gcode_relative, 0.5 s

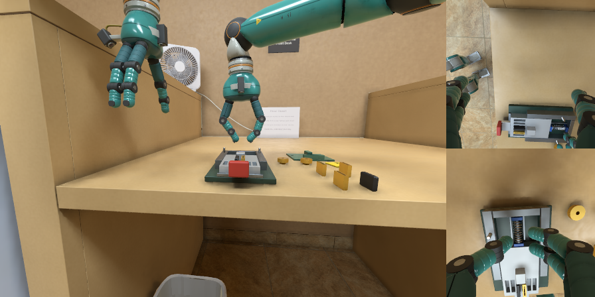R 598 -218 931, -2 -4 -100, -43 -90 5, 19, tips 0 -19 145, 12 17 146, -12 18 146. L 561 -3 1001, 0 0 -100, 90 -43 0, 126, tips 0 75 145, 12 -74 147, -12 -74 147. Head -18 8. Camera 183 -29 964, 94 -31 -14, -31 -95 0

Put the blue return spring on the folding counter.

T1 G91 G1 X0.1 Y3.8 Z-16.6 A0.0 B0.0 C0.0 S19.7
